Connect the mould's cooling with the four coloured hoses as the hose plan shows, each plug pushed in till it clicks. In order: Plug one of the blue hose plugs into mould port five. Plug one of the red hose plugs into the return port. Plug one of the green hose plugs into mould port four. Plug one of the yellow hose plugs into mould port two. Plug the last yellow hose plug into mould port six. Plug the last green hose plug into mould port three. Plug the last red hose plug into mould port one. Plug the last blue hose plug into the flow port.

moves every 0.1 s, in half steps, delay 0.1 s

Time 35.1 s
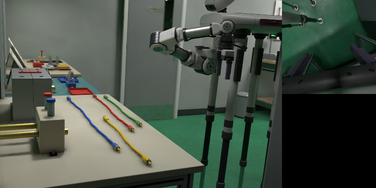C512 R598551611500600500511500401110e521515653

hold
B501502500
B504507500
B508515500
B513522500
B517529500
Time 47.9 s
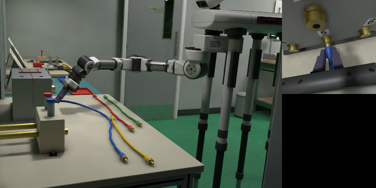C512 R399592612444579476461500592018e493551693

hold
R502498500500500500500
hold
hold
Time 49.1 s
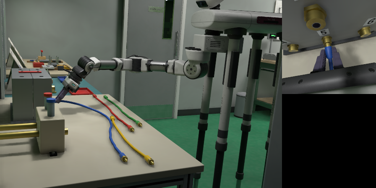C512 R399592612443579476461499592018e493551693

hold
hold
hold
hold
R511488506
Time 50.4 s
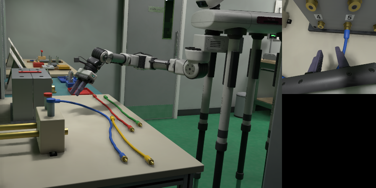C512 R424581606455579457430499572035e500548705

R622502424500442498500
R622502424500444498500
R624502424500444498500
R623500426498442498500
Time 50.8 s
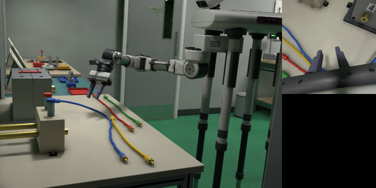C512 R448581591476579444408499539035e500551705

R623500428498442500500
R621506428500442500500
R619514432500442498500
R601532443500444498500
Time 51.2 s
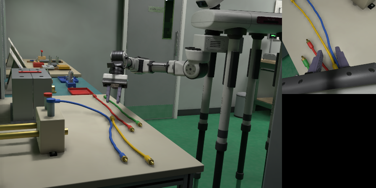C512 R474581576500579439400499499035e496554698

R572552462500452498500
R543560478500464498500
R524552489498478500500
R513534494498488500500
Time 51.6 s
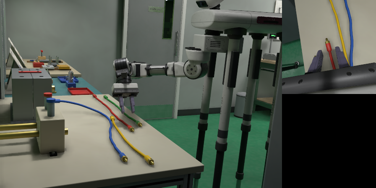C512 R490590567521579443406500466035e492560689

R504516499500496500500
hold
hold
hold
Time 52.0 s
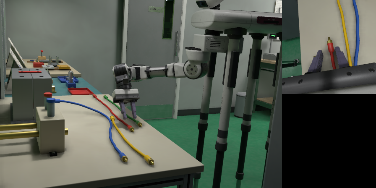C512 R491595566524579443408500461035e492563688

hold
hold
R498498498
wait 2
R500502498
R501510492
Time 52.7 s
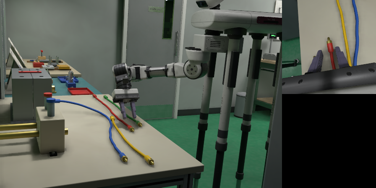C512 R491595566524579443408500461035e491563688

R502522486
R505536480
R505542478500502500500
R504538482
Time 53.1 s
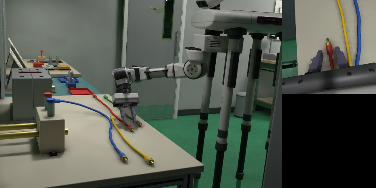C512 R492599564524579444408500461035e491565685

R506528489
R503516494e503516496
hold
hold
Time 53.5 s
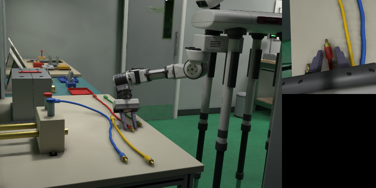C512 R493605561523579443408500462035e491568683

R500502500500500500466
hold
hold
hold
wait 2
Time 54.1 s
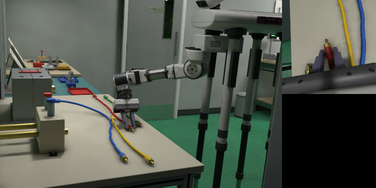C512 R493605561523579443408500462019e491569684

hold
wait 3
R495482495500504500500
R487460490500512500500
R480436483500526500500
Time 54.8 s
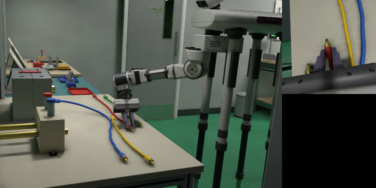C512 R492604561523579443407500463018e491568683

R472420480500540500500
R467408475500554500500
R457404472500560500500
R447420462500562500500
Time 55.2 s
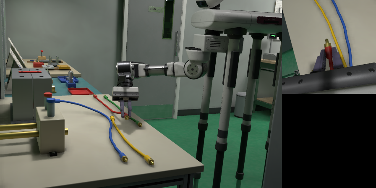C512 R487588557507579439401500489018e488557682

R432442452500564500500e481436447
R419468440500564502500e480452425
R408486435500564502500e482462411
R406502434500566502500e485474401
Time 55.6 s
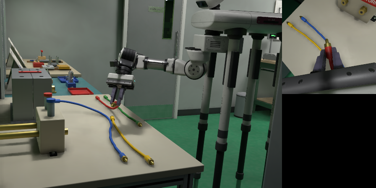C512 R473576547480579442405500532018e484543671

R409516441498566500500e491484404
R423544455500564500500e495504406
R437568471500564502500e499514419
R450576483500558502500e502522430
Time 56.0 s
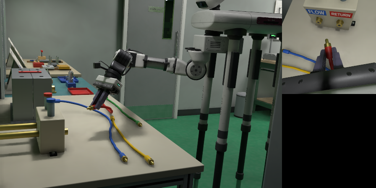C512 R455579535457579457430501571018e482540651

R455570490500550502500e503528436
R455542490502534500500
R460520486502518500500
R473508492
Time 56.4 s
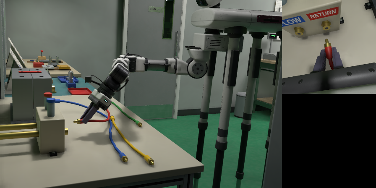C512 R445591532444579474458500591018e482544638

hold
R500500500
hold
hold
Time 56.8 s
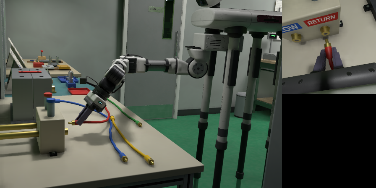C512 R442592531443579476460500592018e483544635

hold
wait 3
R490502497
R479504493
R475502490
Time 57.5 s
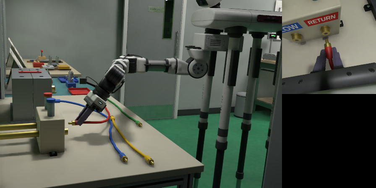C512 R441592531443579476460500592018e483545635

R477500491
R477498491
R477500491
R475502488
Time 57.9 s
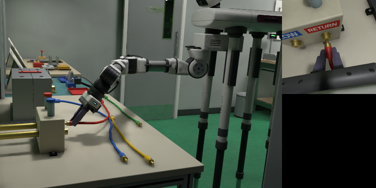C512 R437592529443579476460499592018e483545632

R475502488
R477502491498500502500
R487502494
R496502499
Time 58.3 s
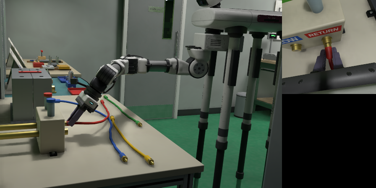C512 R434592528444580477461499592018e484545630

R506502503
R508502503
hold
hold
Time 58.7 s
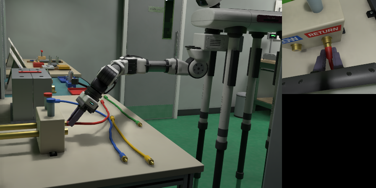C512 R434592528443578475460500592018e483545631

R500498500500500500500
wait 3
R502500500500500500517
hold
hold
